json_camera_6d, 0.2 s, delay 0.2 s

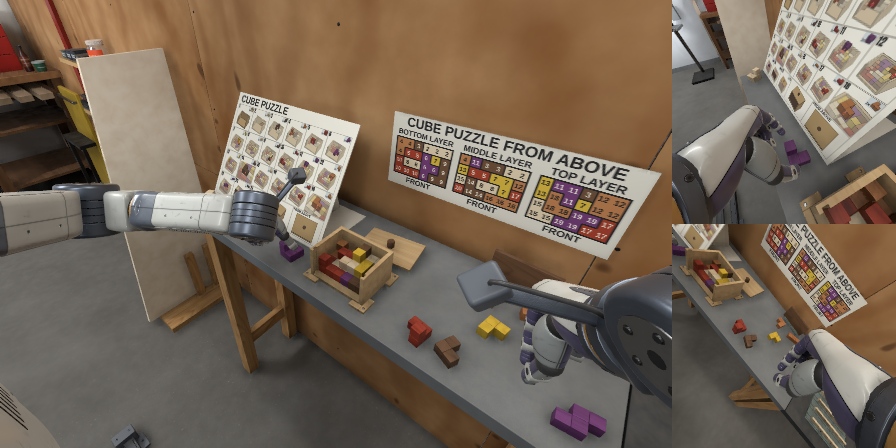R 203 145 349, 1 81 59, 34 -55 76, 0, tips 15 36 124, 16 57 126, 6 43 74, -10 40 66, -21 39 60. L -116 31 733, 37 50 78, 68 43 -59, 35, tips 15 -13 125, 15 -81 126, 7 -43 74, -10 -40 66, -21 -39 59. Camera 516, 0 -81 -59
{"right": {"position": [0.203, 0.145, 0.349], "rotation": [-0.939, -0.198, 0.282, 0.344, -0.551, 0.760], "gripper": 0.000, "thumb": [0.015, 0.036, 0.124], "index": [0.016, 0.057, 0.126], "middle": [0.006, 0.043, 0.074], "ring": [-0.010, 0.040, 0.066], "little": [-0.021, 0.039, 0.060]}, "left": {"position": [-0.116, 0.031, 0.733], "rotation": [0.631, -0.753, 0.186, 0.684, 0.427, -0.591], "gripper": 0.035, "thumb": [0.015, -0.013, 0.125], "index": [0.015, -0.081, 0.126], "middle": [0.007, -0.043, 0.074], "ring": [-0.010, -0.040, 0.066], "little": [-0.021, -0.039, 0.059]}}

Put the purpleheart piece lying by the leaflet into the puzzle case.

{"right": {"position": [0.203, 0.145, 0.349], "rotation": [-0.939, -0.198, 0.282, 0.344, -0.552, 0.760], "gripper": 0.000, "thumb": [0.015, 0.036, 0.124], "index": [0.016, 0.056, 0.126], "middle": [0.006, 0.043, 0.074], "ring": [-0.010, 0.040, 0.066], "little": [-0.021, 0.039, 0.060]}, "left": {"position": [-0.115, 0.049, 0.746], "rotation": [0.632, -0.752, 0.186, 0.683, 0.428, -0.592], "gripper": 0.035, "thumb": [0.015, -0.013, 0.125], "index": [0.015, -0.081, 0.126], "middle": [0.007, -0.043, 0.074], "ring": [-0.010, -0.041, 0.066], "little": [-0.021, -0.039, 0.059]}}
